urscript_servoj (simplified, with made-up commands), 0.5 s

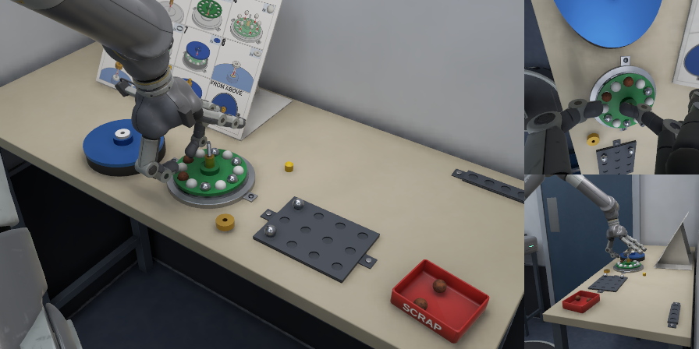R joints -64 43 -41 100 19 44 5, 584 310 57, 22 -2 -97, 97 -8 22, 24, tips 0 -25 158, 30 124 157, 0 22 160, -30 123 159. Torso joints 755. Camera -36 -309 701, 64 46 -61, 58 -81 0
servoj([-1.1254, 0.7476, -0.7070, 1.7535, 0.3360, 0.7602, 0.0834])
rq_move(214)
set_thumb([0.000, -0.025, 0.158])
set_index([0.030, 0.124, 0.157])
set_middle([0.000, 0.022, 0.160])
set_ring([-0.030, 0.123, 0.159])
set_torso([0.755])

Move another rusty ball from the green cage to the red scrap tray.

servoj([-1.1056, 0.7797, -0.6751, 1.7578, 0.3715, 0.7128, 0.0840])
set_index([0.030, 0.124, 0.158])
set_ring([-0.030, 0.125, 0.157])
